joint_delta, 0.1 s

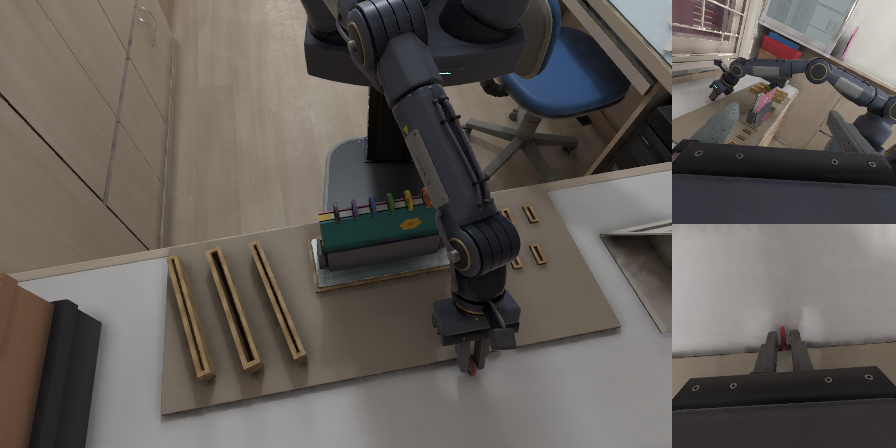R joints -21 95 -14 25 -14 42 17, 739 64 30, 44 9 -89, 21 -98 0, 16. L joints 65 14 -4 113 50 103 48, 294 341 338, 48 -88 -7, -83 -47 31, 110. Torso joints 530. Camera 887 -114 684, -52 -5 -85, -3 100 -4

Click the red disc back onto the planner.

R502505500496500498499500
